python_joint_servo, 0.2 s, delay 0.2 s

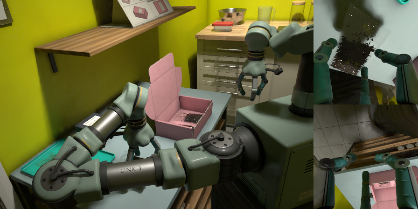R joints 104 35 -73 118 -117 133 129, 384 -139 943, 0 0 -100, 1 100 0, 47, tips 0 -32 146, 27 16 146, -27 16 146. L joints 94 88 -68 144 -117 125 26, 272 363 873, 11 -2 -99, 97 22 11, 76, tips 0 30 147, 65 -37 148, -27 -19 147. Torso joints 186. Base. Camera -357 476 1413, 85 -24 -48, -32 -94 -8
right.servo_j([1.814, 0.617, -1.281, 2.067, -2.038, 2.323, 2.254])
right.gripper.move(0.047)
right.move_thumb(0.000, -0.032, 0.146)
right.move_index(0.027, 0.016, 0.146)
right.move_middle(-0.027, 0.016, 0.146)
left.servo_j([1.644, 1.530, -1.181, 2.510, -2.046, 2.188, 0.461])
left.gripper.move(0.076)
left.move_thumb(0.000, 0.030, 0.147)
left.move_index(0.065, -0.037, 0.148)
left.move_middle(-0.027, -0.019, 0.147)
torso.move(0.186)
base.move(0.000, 0.000, 0.000)

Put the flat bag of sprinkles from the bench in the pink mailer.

right.servo_j([1.814, 0.617, -1.279, 2.069, -2.037, 2.323, 2.256])
right.move_middle(-0.028, 0.016, 0.146)
left.servo_j([1.717, 1.131, -1.150, 2.478, -2.103, 2.332, 0.742])
left.gripper.move(0.061)
left.move_thumb(0.000, 0.028, 0.146)
left.move_index(0.052, -0.029, 0.152)
left.move_middle(-0.022, -0.021, 0.146)
